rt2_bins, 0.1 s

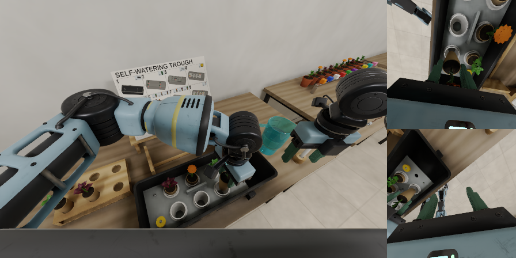R 350 -303 1073, 1 0 -100, 0 -100 0, 69. L 332 -106 988, 0 0 -100, 91 42 0, 40. Base. Head 0 46. Camera 130 0 1415, 70 0 -72, 0 -100 0

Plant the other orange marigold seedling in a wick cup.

0 128 128 128 128 128 128 95 128 128 119 128 128 128 176 128 128 128 128 128
